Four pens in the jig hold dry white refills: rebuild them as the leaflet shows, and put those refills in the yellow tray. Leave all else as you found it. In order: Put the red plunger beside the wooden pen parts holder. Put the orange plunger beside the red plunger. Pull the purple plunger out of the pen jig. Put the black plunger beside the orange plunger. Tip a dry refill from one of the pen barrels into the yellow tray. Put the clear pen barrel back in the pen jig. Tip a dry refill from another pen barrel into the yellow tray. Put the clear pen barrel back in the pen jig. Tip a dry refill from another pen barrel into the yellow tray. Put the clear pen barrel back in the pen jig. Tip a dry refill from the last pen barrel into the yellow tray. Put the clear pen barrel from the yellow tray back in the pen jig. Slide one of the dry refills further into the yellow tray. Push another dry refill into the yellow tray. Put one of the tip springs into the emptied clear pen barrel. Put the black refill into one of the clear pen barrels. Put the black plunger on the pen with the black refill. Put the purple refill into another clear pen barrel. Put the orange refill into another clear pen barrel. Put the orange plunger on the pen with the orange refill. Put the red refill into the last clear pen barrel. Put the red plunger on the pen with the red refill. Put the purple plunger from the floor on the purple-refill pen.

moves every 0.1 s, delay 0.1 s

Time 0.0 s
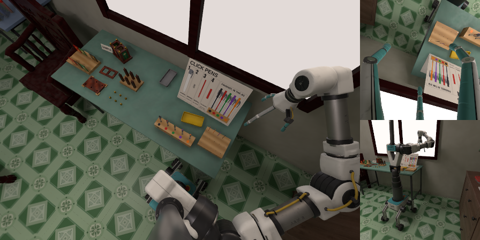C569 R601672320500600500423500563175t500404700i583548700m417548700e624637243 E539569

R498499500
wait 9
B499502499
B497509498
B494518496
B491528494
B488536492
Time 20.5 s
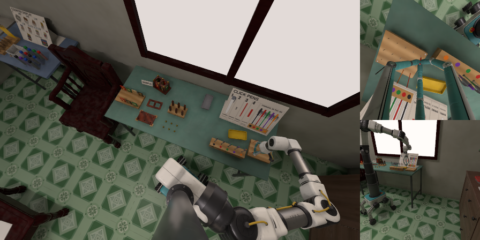C569 R642793301501600500407501538001t500494700i506504699m494504699e638679222 E539569

hold
R499499500
hold
hold
hold
R498504499
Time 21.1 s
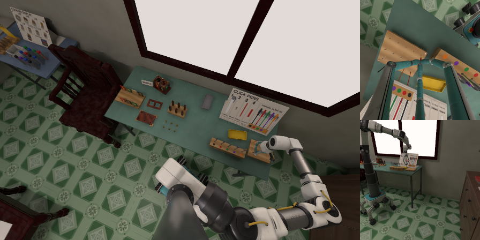C569 R642791301500600500408500538001t500494700i506504699m494504699e639678221 E539569

R498509499
R498513499
R499513500
R499510500
R499508500
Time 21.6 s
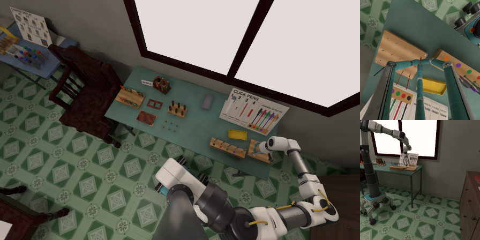C569 R642796301500600500408500538001t500494700i506504699m494504699e638680222 E539569

R498506500
R498505500
hold
hold
hold
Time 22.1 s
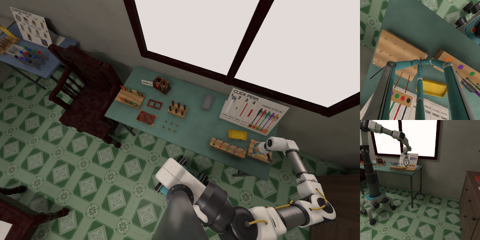C569 R642799301500600500407500538001t500494700i506504699m494504699e638682223 E539569

R498500500
R497501501
R496502501
R496501501t500508497i492495497m509493496
Rt500503499i497498499m503498499
R497500500t500499500i501500500m499500500
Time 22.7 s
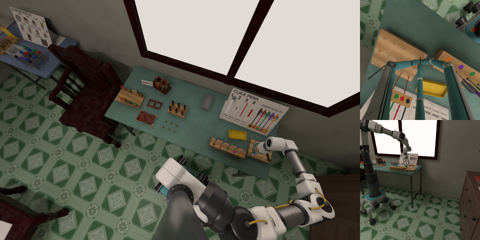C569 R641800301500600500408500538001t500494700i506504699m494504699e637682224 E539569

Rt500499500i501501500m499501500
Rt500498500i502501500m499501500
Rt500498500i502501500m498501500
Rt500493500i505503500m495502500
Rt500492500i506504500m493503500
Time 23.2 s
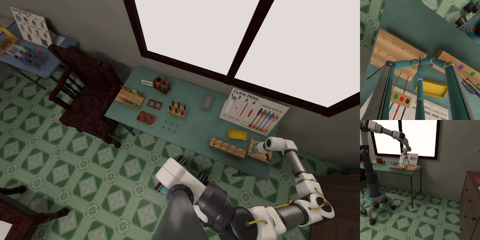C569 R641800301500600500408500538008t500490700i509505699m491506699e637683224 E539569

Ri505503500m495503500
hold
R499496500t500498499i502501500m498501500
R499486499i502501500m498501500
R498473500t500498500
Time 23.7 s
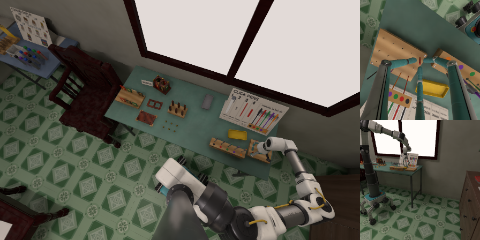C569 R641800301500600500407500538023t500482699i515509699m484509699e637683224 E539569

R496456500
R491444501
R481440502e508472488
R468445503
R454465504
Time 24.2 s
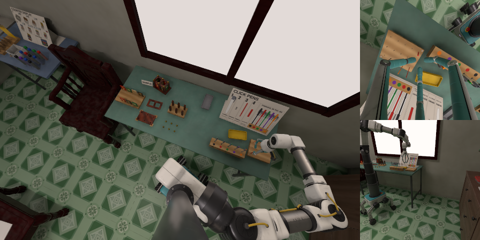C569 R638780302501600501408501538026t500480700i516510699m483510699e640674219 E539569

R446485506
R454507505
R470519503
R485523500
R494520499
